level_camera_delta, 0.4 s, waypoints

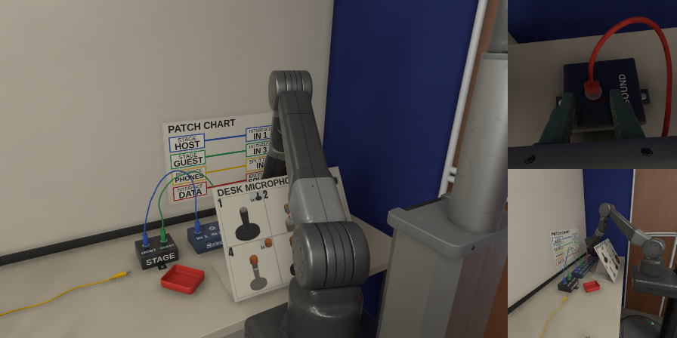R 216 545 1213, 60 72 34, 48 2 -88, 36. Base. Camera 631, 0 34 94, 100 -1 0

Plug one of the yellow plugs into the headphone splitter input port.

R456392517481500532500 B500500500
